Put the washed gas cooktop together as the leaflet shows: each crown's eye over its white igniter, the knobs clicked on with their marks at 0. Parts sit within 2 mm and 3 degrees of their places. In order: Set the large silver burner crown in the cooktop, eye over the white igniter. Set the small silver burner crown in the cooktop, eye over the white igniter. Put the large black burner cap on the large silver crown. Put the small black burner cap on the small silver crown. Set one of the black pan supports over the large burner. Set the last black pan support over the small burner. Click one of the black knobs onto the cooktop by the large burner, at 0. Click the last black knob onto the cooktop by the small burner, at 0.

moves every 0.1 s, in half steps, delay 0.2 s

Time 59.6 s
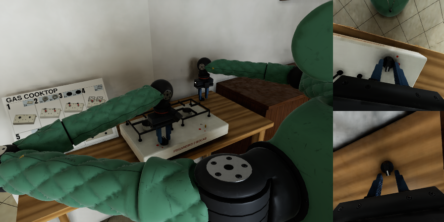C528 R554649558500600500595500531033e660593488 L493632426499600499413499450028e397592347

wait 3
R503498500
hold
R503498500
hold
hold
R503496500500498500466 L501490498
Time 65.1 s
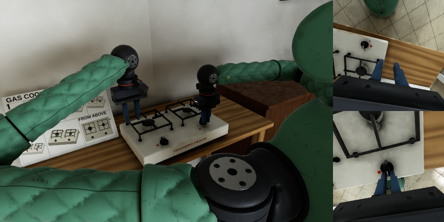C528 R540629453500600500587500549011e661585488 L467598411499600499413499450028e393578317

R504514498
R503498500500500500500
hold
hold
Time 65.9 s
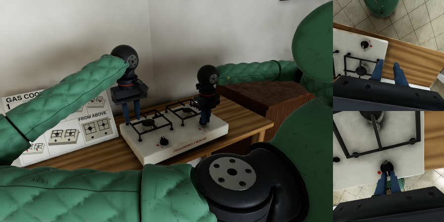C528 R540629453500600500587500549011e661586488 L467598411499600499413499450028e393579317

R502494497
R502490497
R504490498
R504492498
hold
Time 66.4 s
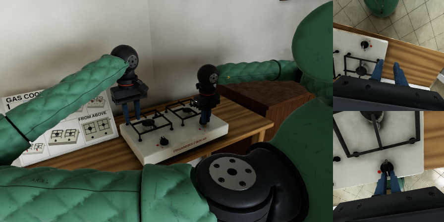C528 R540628453500600500587500549011e661585488 L467598411499600499413499450028e393578317

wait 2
R501498498
R501500498501502498500
R503504500
R503506500498500499500
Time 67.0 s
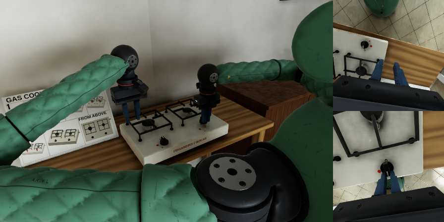C528 R540628453500600500587500549011e661585488 L467598411499600499413499450028e393578317

R503508500
R502508501
R500510500
R501514498
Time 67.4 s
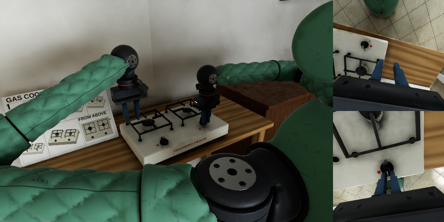C528 R540629453501600500587500549011e660586488 L467598411499600499413499450028e393578317

R503498500
hold
hold
hold
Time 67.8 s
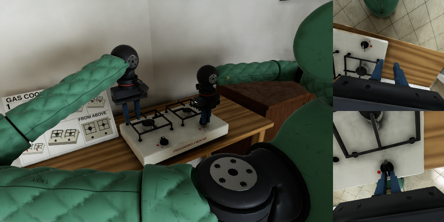C528 R540629453501600500587499549011e660586488 L467598411499600499413499450028e393579317

hold
hold
R501496498
R501492498
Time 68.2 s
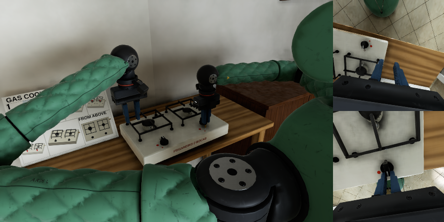C528 R540629453501600500587500549011e660586488 L467598411499600499413499450028e393578317

R500490497
R501490496
hold
hold
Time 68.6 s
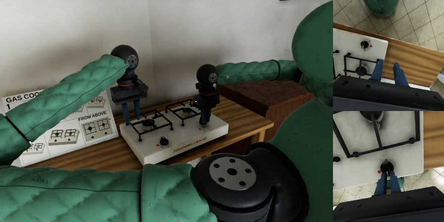C528 R540628453501600500587499549011e660585489 L467598411499600499413499450028e393578317

R503498500
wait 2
R503498500
R504502501
R504504501
R504506501
R503506500502500501500
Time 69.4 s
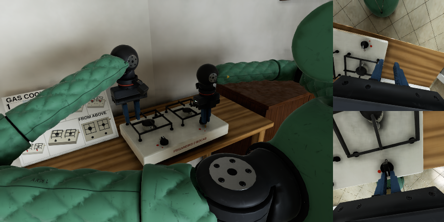C528 R540628453501600500587499549011e660585489 L467598411499600499413499450028e393578317

R503508500
R501512498
R503498500
hold
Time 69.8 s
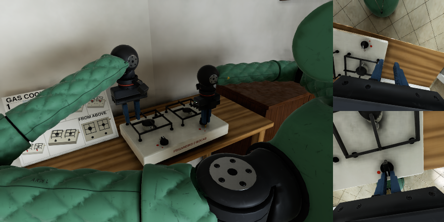C528 R541629453500600500587500549011e661586488 L467598411499600499413499450028e393578317

hold
hold
hold
hold
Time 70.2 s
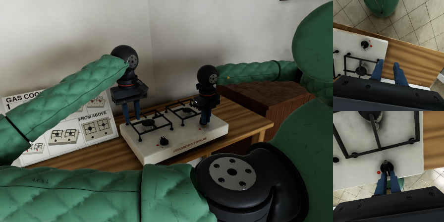C528 R541629453501600500587500549011e661586488 L467598411500600499413499450028e393579317

hold
R501496498
R501494498
R501492498
R502490497
hold
